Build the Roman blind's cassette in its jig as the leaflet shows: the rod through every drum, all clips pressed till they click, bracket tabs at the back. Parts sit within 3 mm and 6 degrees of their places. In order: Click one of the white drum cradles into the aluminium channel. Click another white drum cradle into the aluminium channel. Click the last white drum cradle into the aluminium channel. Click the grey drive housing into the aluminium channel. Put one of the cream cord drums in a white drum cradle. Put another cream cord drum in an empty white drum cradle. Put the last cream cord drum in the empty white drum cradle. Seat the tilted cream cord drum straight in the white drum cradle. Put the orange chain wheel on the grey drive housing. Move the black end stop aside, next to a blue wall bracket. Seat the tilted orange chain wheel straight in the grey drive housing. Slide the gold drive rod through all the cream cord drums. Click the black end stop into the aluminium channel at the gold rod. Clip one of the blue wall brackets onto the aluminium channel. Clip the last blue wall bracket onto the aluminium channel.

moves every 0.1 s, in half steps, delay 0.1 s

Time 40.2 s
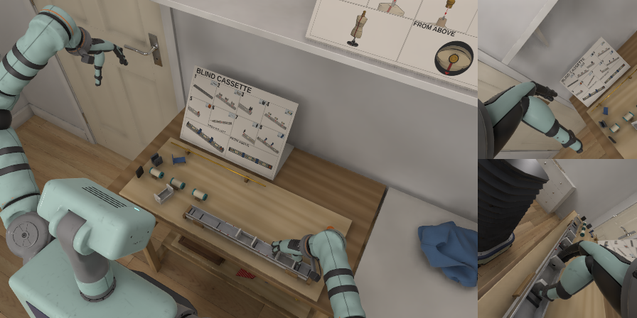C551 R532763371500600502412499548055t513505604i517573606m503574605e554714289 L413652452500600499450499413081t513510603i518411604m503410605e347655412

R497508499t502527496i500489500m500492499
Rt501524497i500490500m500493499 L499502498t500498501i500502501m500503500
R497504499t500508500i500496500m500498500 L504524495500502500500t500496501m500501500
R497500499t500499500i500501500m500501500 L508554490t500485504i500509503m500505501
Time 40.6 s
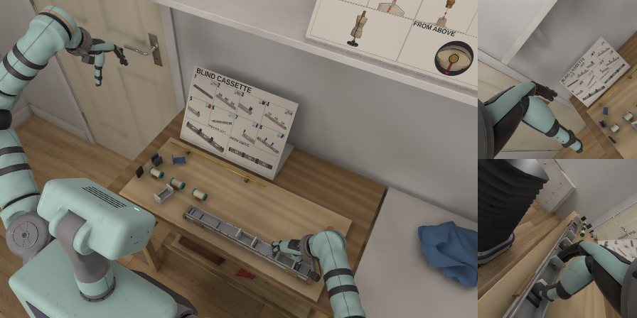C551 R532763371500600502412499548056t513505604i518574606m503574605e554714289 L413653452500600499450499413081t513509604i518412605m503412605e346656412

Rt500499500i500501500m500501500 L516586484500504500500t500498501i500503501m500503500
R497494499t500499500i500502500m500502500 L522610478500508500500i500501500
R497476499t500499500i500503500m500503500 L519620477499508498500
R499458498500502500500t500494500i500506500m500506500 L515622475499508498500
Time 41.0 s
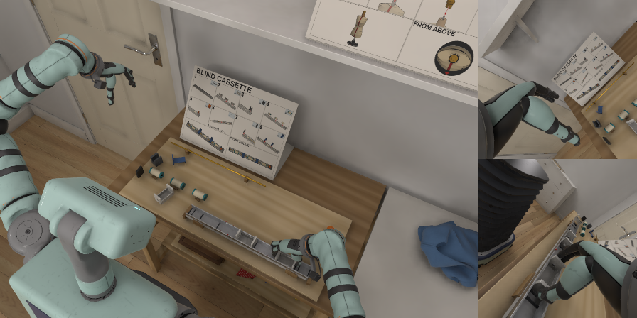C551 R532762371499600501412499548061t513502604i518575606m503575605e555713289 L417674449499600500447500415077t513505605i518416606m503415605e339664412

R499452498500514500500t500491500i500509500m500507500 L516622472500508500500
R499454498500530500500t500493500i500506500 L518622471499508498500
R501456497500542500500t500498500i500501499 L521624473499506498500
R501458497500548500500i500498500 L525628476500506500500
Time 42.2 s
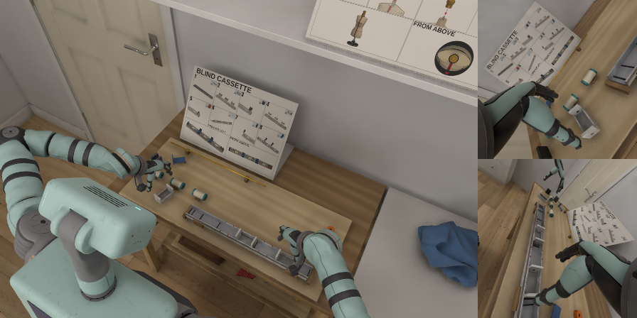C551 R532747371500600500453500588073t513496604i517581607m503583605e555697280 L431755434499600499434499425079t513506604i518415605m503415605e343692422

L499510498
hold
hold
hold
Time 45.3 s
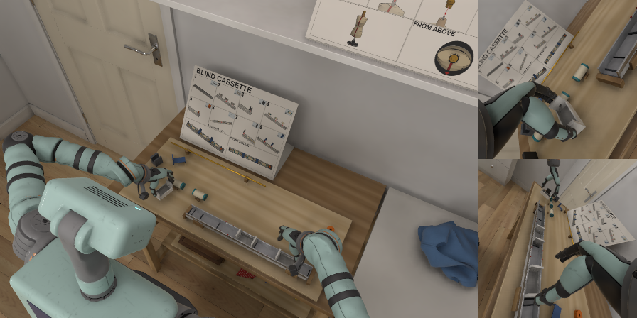C551 R532747371500600500453500588073t513496604i517581607m503583605e555698280 L433757433500600500428500431055t513495605i517427605m503427605e344694423

L542476468504540502500e529488513
L549484461504550502500
L554488458505554501500
L558492456505556501500
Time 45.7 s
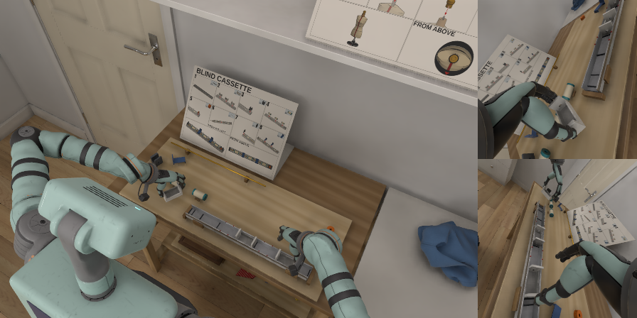C551 R532747371500600500453500588073t513496604i517581607m503583605e555697280 L442754426498600504410500455055t513495605i517427605m503427605e349692425

L556490457505556501500
L553488457505556501500
L553488457506554499500
L556488457506554499500
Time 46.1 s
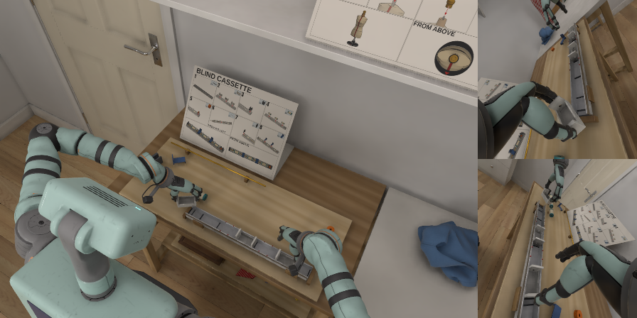C551 R532747371500600500453500588073t513496604i517581607m503583605e555697280 L457752416500600509400500502055t513495605i517427605m503427605e363693430

L557488459506556499500
L555488460505554497500
L547494465505546497500
L535502472505538497500
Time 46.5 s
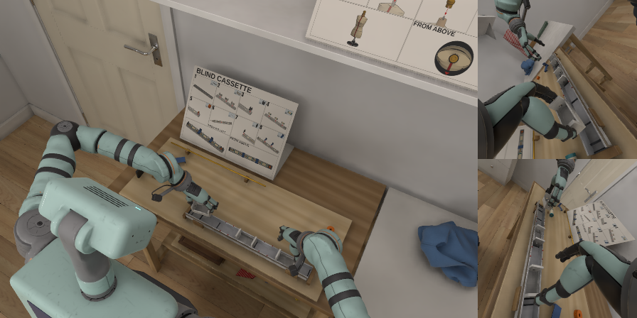C551 R532747371500600500453500588073t513496604i517581607m503583605e555697280 L470751408505599513409500541055t513495605i517427605m503427605e377694431

L518508483503522498500
L503510493
L496506500
Lt501465492
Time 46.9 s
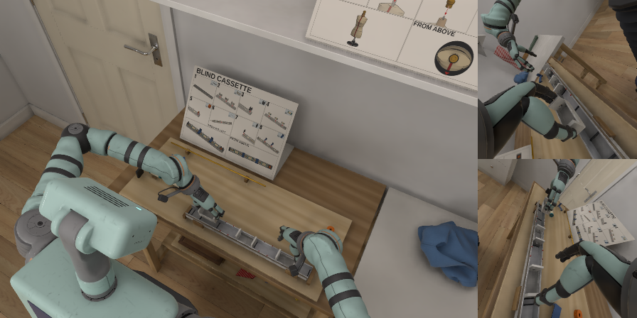C551 R532747371500600500453500588073t513496604i517581607m503583605e555697279 L473753406507599513413499550055t513495605i517427605m503427605e380696431

hold
hold
L493508497499502498500
L489518497497504499500t501468494i500522497m501512498
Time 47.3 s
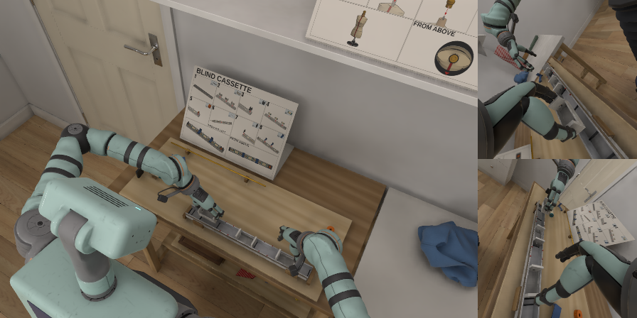C551 R532747371500600500453500588073t513496604i517581607m503583605e555697279 L472754406508599513414500550055t512494605i517427605m503426605e380697431

R497496499 L490518499t501471495i500520498m501511499
L493514497t501474496i500517498m500510499
L496506493t501477497i500515498m500509499
L495502491t501479498i500514499
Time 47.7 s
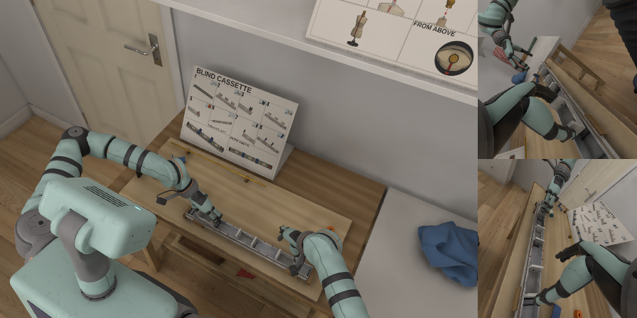C551 R532747371500600500453500588073t513496604i517581607m503583605e555697279 L471757405508599512414500551056t512495605i518427605m504426605e379699431

L495502496498500501500t501477498i500515499
L497502499493500504500t502475497
L499506503489502509500t502473496i500517498m500509499
L500510504487502510500t503469495i499519498m500510499
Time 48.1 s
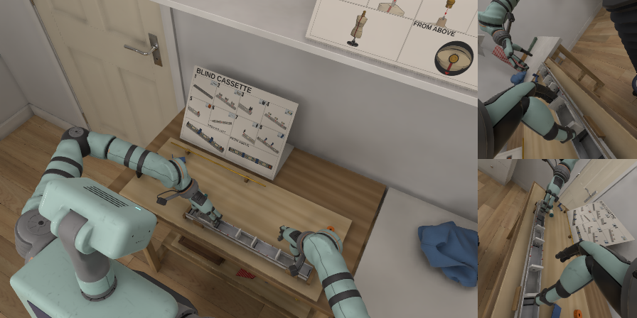C551 R532747371500600500453500588073t513496604i517581607m503583605e555697279 L471758405505600508414500551056t512495604i518427605m503427605e380700431

L501516502486500508500
L499520503488500507500
L499512503493500504500t501470495
L499510503497500502500
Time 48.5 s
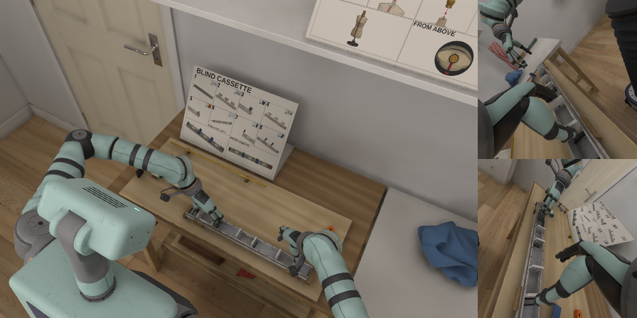C551 R532747371500600500453500588073t513496604i517581607m503583605e555697280 L471760405501600500414500551056t513495604i517427605m503427605e381702431

Lt500471496i500518498
hold
Lt500473496i500517498m500509499
hold
L499506503t500473497i499516499
L499500503t500474497
L499494503m500508500
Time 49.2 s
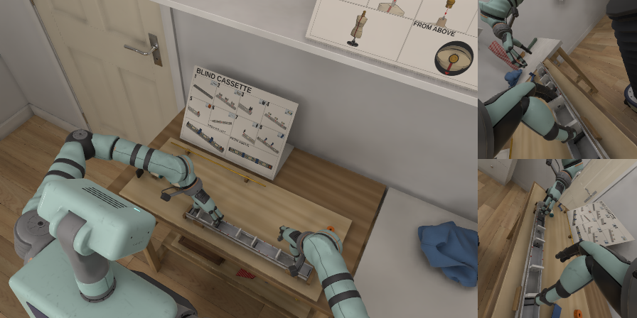C551 R532747371500600500453500588073t513496604i517581607m503583605e555698280 L472760405500600499414500551056t513496604i518428605m503427605e382702431

L498494501
L496494500t500472496
L496496500i500517498m501509499
hold
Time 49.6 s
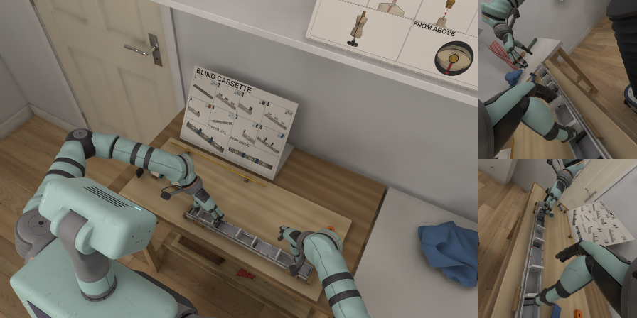C551 R532747371500600500453500588073t513496604i517581607m503583605e555697280 L472759406500600499414500551056t513495604i518427605m503427605e382701431

hold
L497492499
L497484499e503486501
L496472498
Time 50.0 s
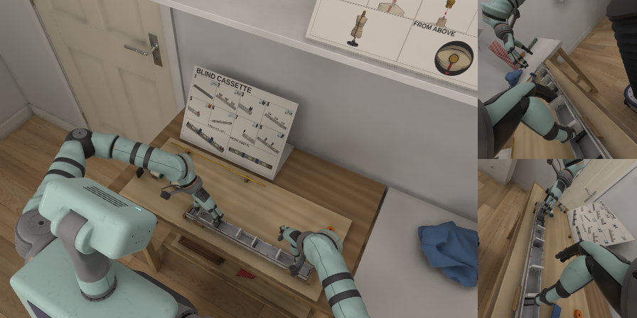C551 R532747371500600500453500588073t513496604i517581607m503583605e555697280 L471758406500600499414500551056t512495604i518427605m504426605e381701431

L496464498
L496470498
L499480498t503474497
L500488500
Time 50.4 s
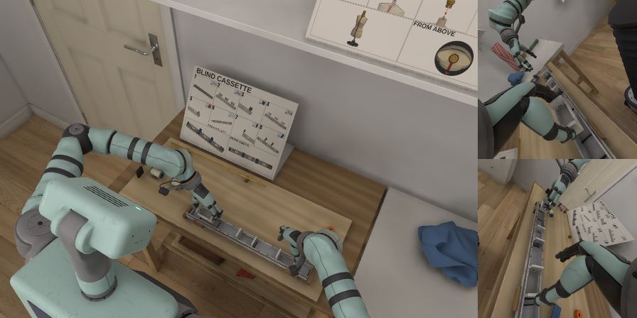C551 R532747371500600500453500588073t513496604i517581607m503583605e555697279 L471752406500600499414500551056t512495604i518427605m504426605e381696431

hold
hold
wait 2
L496498498
hold
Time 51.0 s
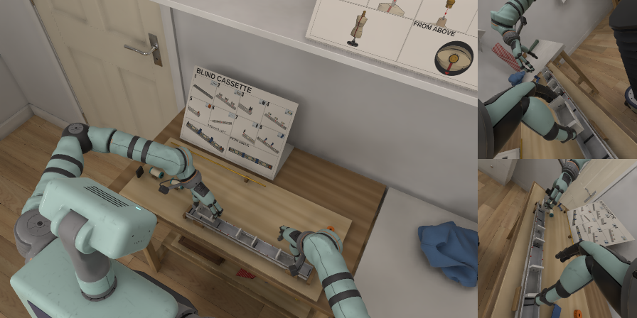C551 R532747371500600500453500588073t513496604i517581607m503583605e555697279 L471751406500600499414500551056t512496604i518428605m504427605e381696431

L496498498
hold
L497498499
hold
L497500499
L500518500498498501500t503473497i499516499
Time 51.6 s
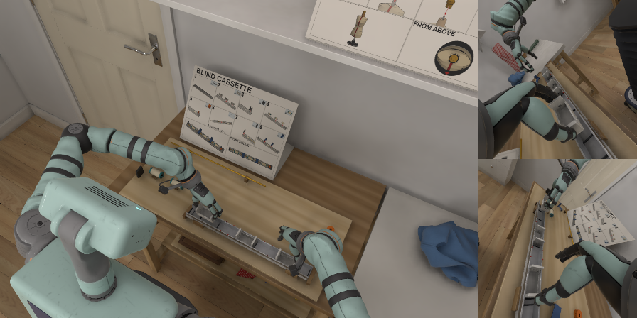C551 R532747371500600500453500588073t513496604i517581607m503583605e555697279 L471752406500600499414500551056t512496604i518428605m504427605e381696431

L504532502497496502500
L503528501
L500516500500498500500t503472496i499518498m499510498
L497504495t502470495i499519498m499511498
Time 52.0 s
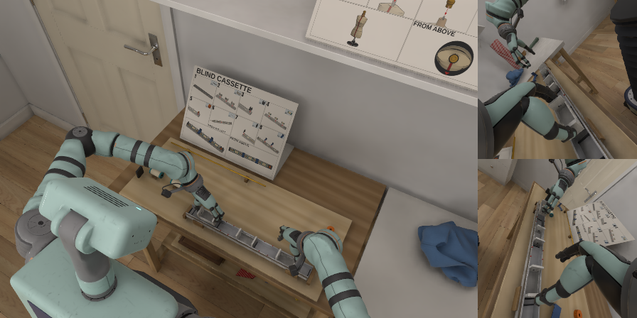C551 R532747371500600500453500588073t513496604i517581607m503583605e555697279 L472758406499600497413500550056t514495605i518427605m504427605e382700431

L493498492t502469495i499520498
L495500496498500501500
L500502500493500504500
L502506503488500507500
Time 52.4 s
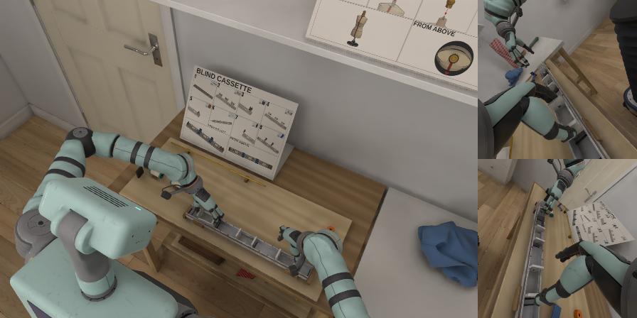C551 R532747371500600500453500588073t513496604i517581607m503583605e555697279 L472759405497600495413500550056t513495605i517427605m503427605e383700431

L503508505486500508500
L501512506486500508500
L501514506488500507500t502470495i500519498m501510498
L500508504
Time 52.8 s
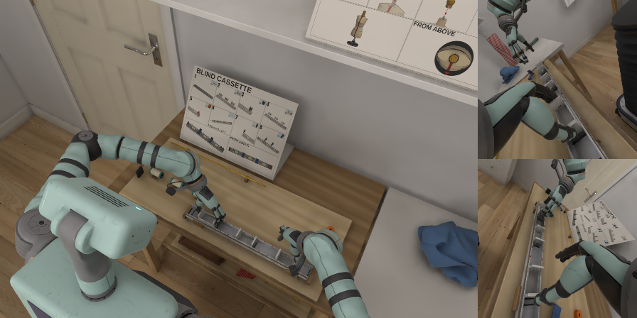C551 R532747371500600500453500588073t513496604i517581607m503583605e555697279 L473762406491598484413500550056t513495605i517427605m503427605e386704431

hold
hold
L497500499
L497504499
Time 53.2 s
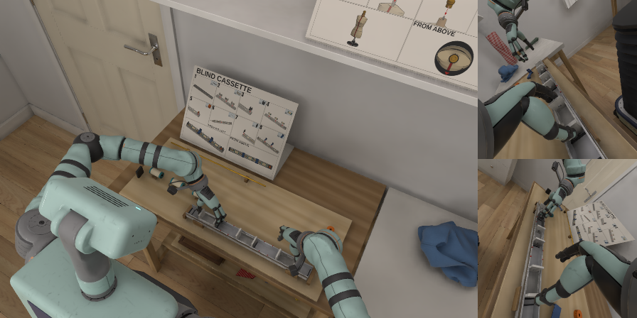C551 R532747371500600500453500588073t513496604i517581607m503583605e555697279 L473762407491598484413500550056t513495605i518427605m504427605e386704431

L497506499
L496508500
L497508499
L497508499t501471496i499518498
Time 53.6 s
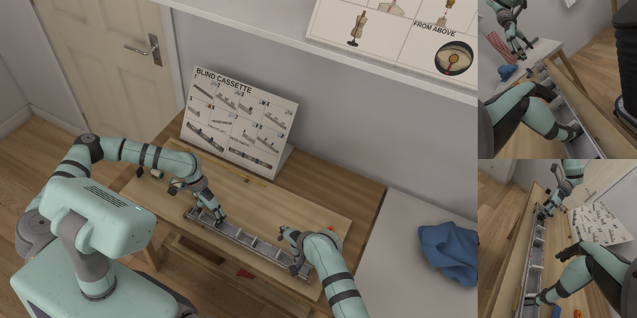C551 R532747371500600500453500588073t513496604i517581607m503583605e555697279 L473764407491598484413500550056t513495605i518427605m504427605e386705431

L497508499
hold
hold
L497498499
L497490499
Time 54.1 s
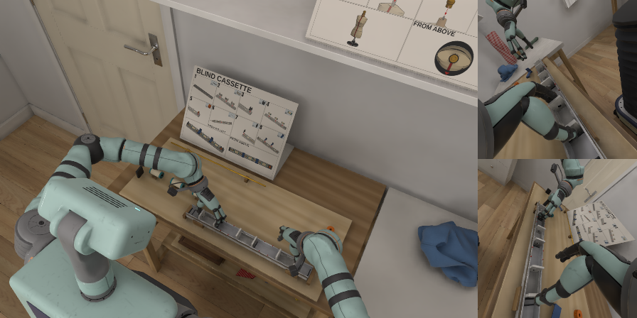C551 R532747371500600500453500588073t513496604i517581607m503583605e555698280 L473764407491598484413500550056t513496605i518428605m504427605e386706431

L497490499
L499490498
L498496497
L498502497
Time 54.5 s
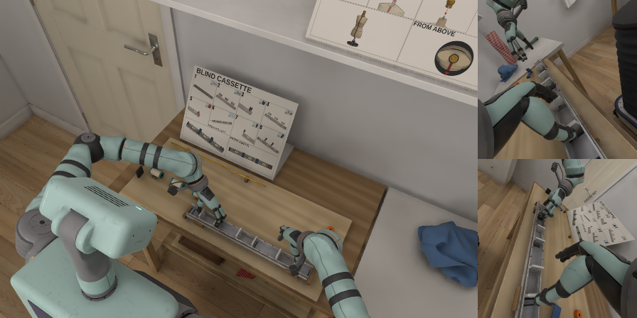C551 R532747371500600500453500588073t513496604i517581607m503583605e555697279 L473763406490598484413499550056t513496605i518428605m504427605e386705431

L497508499
L497508499
L497508499
hold
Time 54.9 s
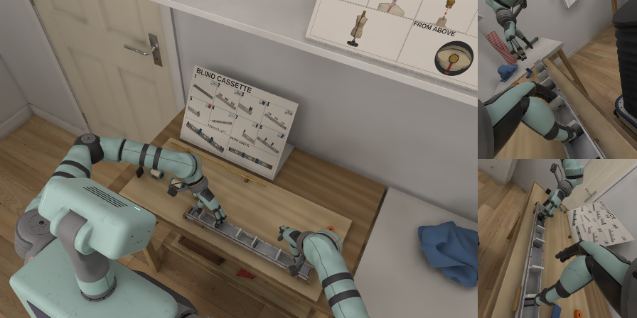C551 R532747371500600500453500588073t513496604i517581607m503583605e555697280 L473764406491598484413500550056t513496605i518428605m504427605e386706430

hold
L498498501
L498488501
L498488501
L496490500
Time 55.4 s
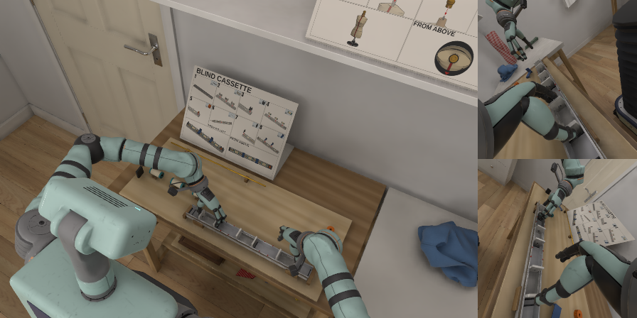C551 R532747371500600500453500588073t513496604i517581607m503583605e555697280 L473763407490598484413500550056t513496605i518428605m504427605e386705431

L493496500
L495504499
L496508500
L498508501t501470495i500519498
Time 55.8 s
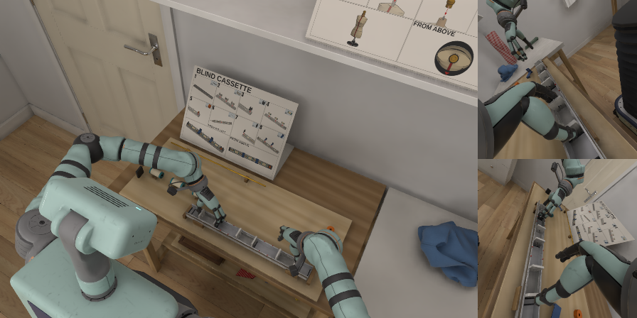C551 R532747371500600500453500588073t513496604i517581607m503583605e555697279 L472763407490598484413499550056t513495605i518427605m504427605e386705431

L498506501
hold
hold
hold
L497500499e503496501
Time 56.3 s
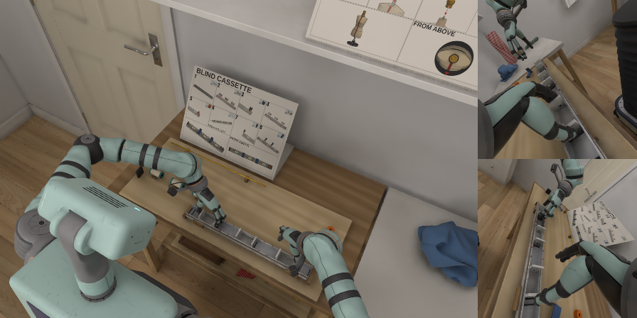C551 R532747371500600500453500588073t513496604i517581607m503583605e555698280 L472764407491598484413500550056t513495605i518427605m504427605e386706430

L497496499
L497492499t501471496i499518498
L497490499
L497488499
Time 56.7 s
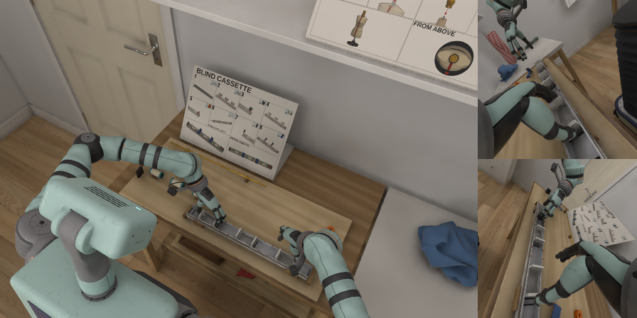C551 R532747371500600500453500588073t513496604i517581607m503583605e555697280 L473763407490598484413500550056t513495605i518427605m504427605e386705431

hold
hold
hold
L497500499
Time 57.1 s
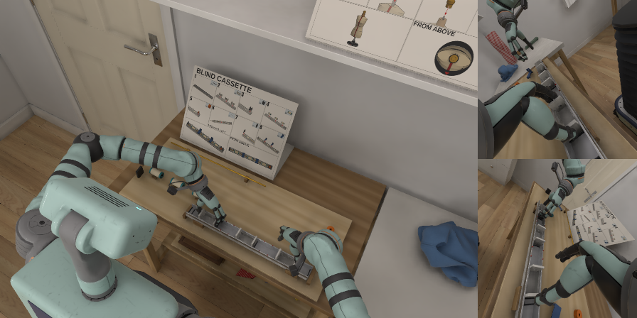C551 R532747371500600500453500588073t513496604i517581607m503583605e555697279 L473763407490598484413499550056t513495605i518427605m504427605e386704431

L497504499
L497506499
L497506499
hold
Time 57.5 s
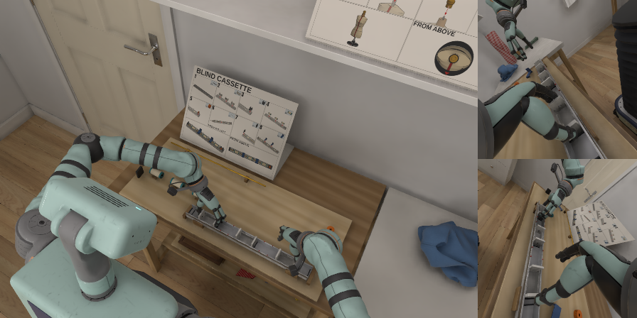C551 R532747371500600500453500588073t513496604i517581607m503583605e555697279 L473764407491598484413500550056t513495605i518427605m504427605e386705431

hold
hold
L496500498t500485500i500509500m500505500
Lt500499500i500500501m500500501
L496498498t500501500i500499500m500499500
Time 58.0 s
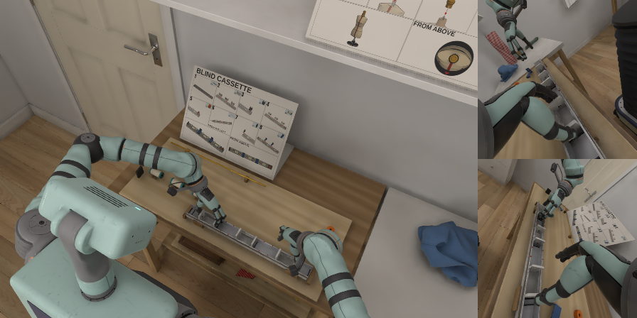C551 R532747371500600500453500588073t513496604i517581607m503583605e555697280 L473764407491598484413500550057t513496605i518427605m504427605e386705431

L496492498t500501500i500498500m500498500
L498472497t500501500i500498500m500498500
L501452497t500502500i500498500m500497500
L499452498t500508500i500493500m500492500
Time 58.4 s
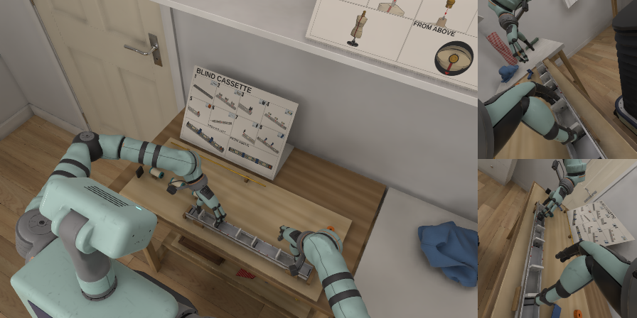C551 R532747371500600500453500588073t513496604i517581607m503583605e555697279 L473758406491598484413500550062t513499604i518424606m504424605e386702431

L497460502t500507500i500493500
L497462502t500504500
L497466499
L497478499
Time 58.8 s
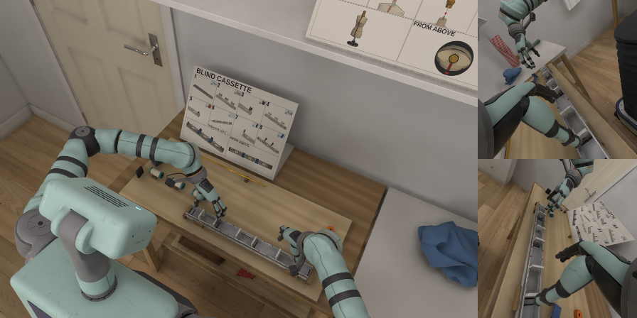C551 R532747371500600500453500588073t513496604i517581607m503583605e555697279 L473751407491598484413500550076t513505605i518417606m504417605e385699431

hold
hold
hold
B501496500
B502486500
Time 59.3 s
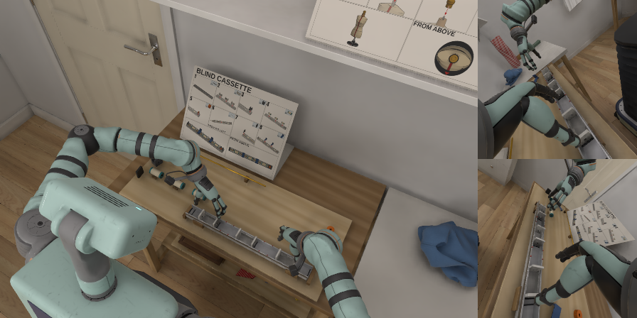C551 R532747371500600500453500588073t513496604i517581607m503583605e555697279 L473750407491598484413500550076t513505605i518417606m504417605e385697431

B502477500
B502477500
B501487500
hold
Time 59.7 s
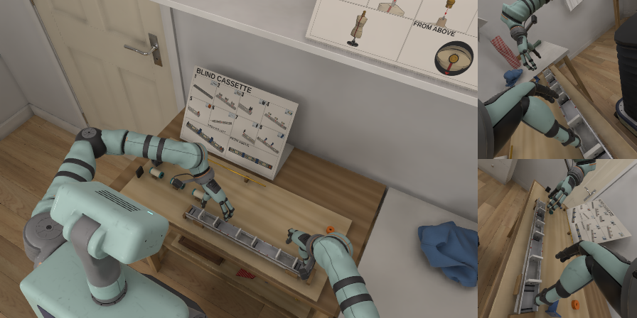C551 R541747367500600500453500588073t513496604i517581607m503583605e563697276 L482750403490598484413499550076t513505605i518417606m504417605e393697428

L482496506
hold
hold
hold
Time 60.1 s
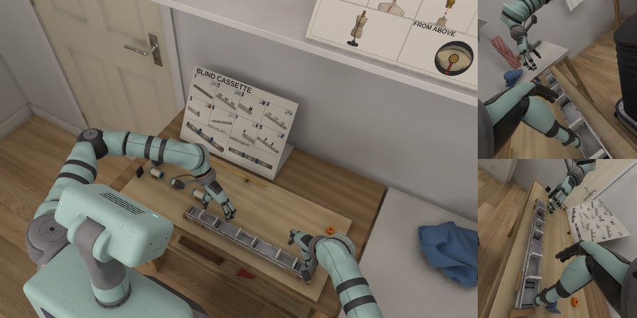C551 R539746368501600500452501588073t513496604i517581607m503583605e563697276 L479750404491598484413500550076t513505605i518417606m504417605e393697428

hold
hold
hold
hold
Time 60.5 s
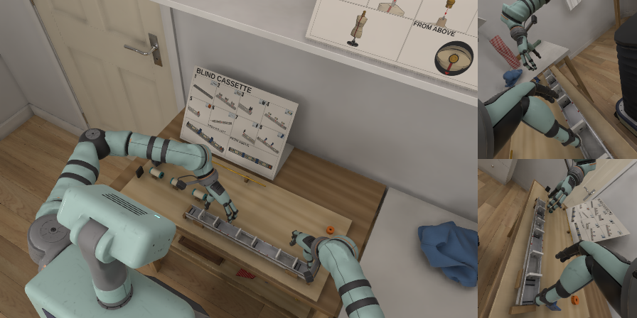C551 R541747367500600500453500588073t513496604i517581607m503583605e563697276 L481750403491598484413500550076t513505605i518417606m504417605e393697428

R520492486500510500500 L487498510500488500500t500498500i500502500m500502500
R549486469500524500500 L478500522502472499500t500493500i500507500m500508500
R573480450500536500500 L465502535504458500500t500489500i500511500m500512500
R591474439500546500500 L453504547504446500500t500489500i500511500m500512500
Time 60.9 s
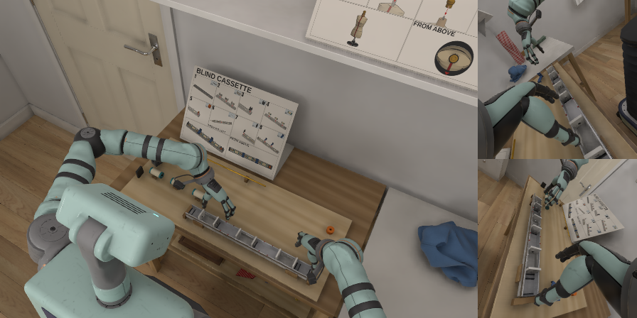C551 R548745363500600500464500593073t513496604i517581607m503583605e560688268 L478750407493598484407499536067t513501605i518422606m504422605e385695428

R603474434499552498500 L448504550503440498500t500491500i500504500m500505500
R603480439499550498500 L447504552503438498500t500497500i500504500m500504500
R579494453499538498500 L450502553503440501500t500497500
R549508469499524498500 L454500551504440502500t500494500i500505500m500503500
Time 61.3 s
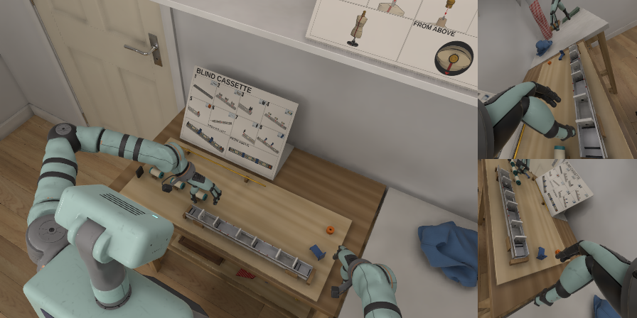C551 R568741351500600500497500600073t513496604i517581607m503583605e553670263 L468751417500599485400500497050t513491605i518429606m504430605e373690426

R523508484499512498500 L457500549504438502500t500500499i500501500m500501500
R505500492 L457500549504438502500t500495499i500504499m500502499
L457498549504440502500t500502500i500499500m500499500
L456498547505440501500m500499500
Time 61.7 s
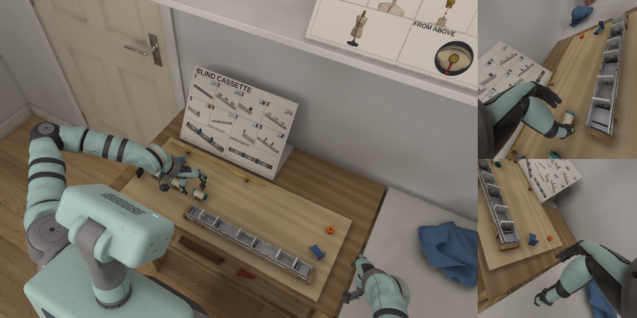C551 R575743347500600500508500600073t513496604i517581607m503583605e551667262 L458752428505599488412499452044t513489604i518433605m504432605e364687424

L456500547505438504500
L456500547503438505500t500501500
L458500546503438505500
L456500547503438505500
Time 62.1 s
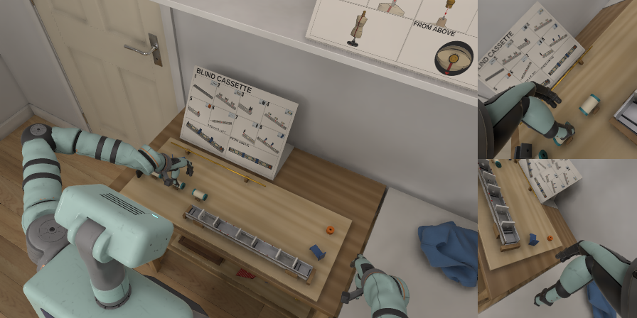C551 R575743347501600499508501600073t513496604i517581607m503583605e551667262 L449752439507600494444499417046t513490605i518432606m504431605e360687422

L454498548503438505500e514488503
L455500550500438504500
L455500550500438504500
L454500551501438506500
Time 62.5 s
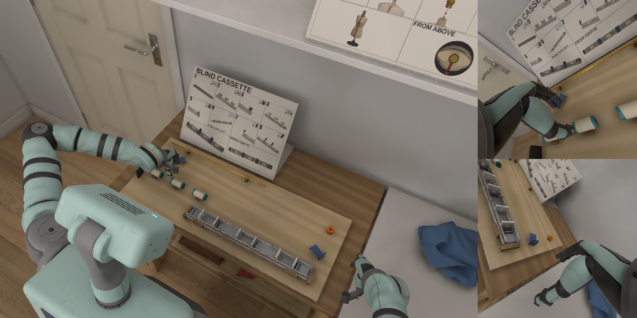C551 R575743347501600499508501600073t513496604i517581607m503583605e551667262 L437753452507600498494499400046t513490605i518432606m504431605e362685423

L454500551500440507500
L456500552499440505500
L455502553499438505500
L455502550499440505500
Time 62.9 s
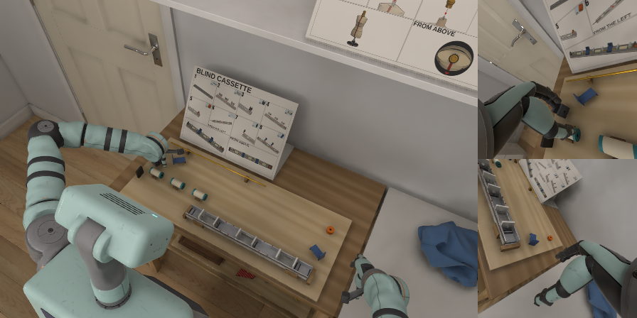C551 R575743347501600499508501600073t513496604i517581607m503583605e551667262 L427753464504600500540499408046t513490605i518432606m504431605e367685424

L461504544499446505500
L468508536498458504500
L479510519499476503500
L490512506
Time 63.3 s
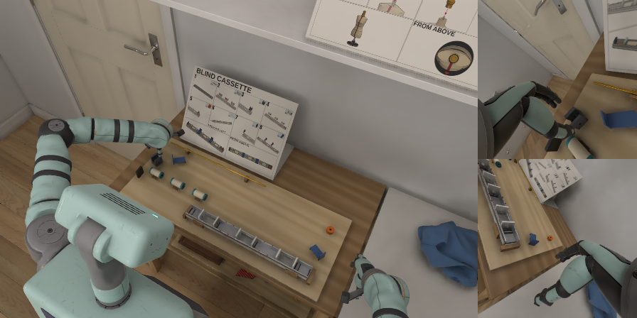C551 R575743347501600499508501600073t513496604i517581607m503583605e551667262 L419755473501600500570499428046t513490605i518432606m504431605e372686426

L497508499500498500500
hold
hold
hold
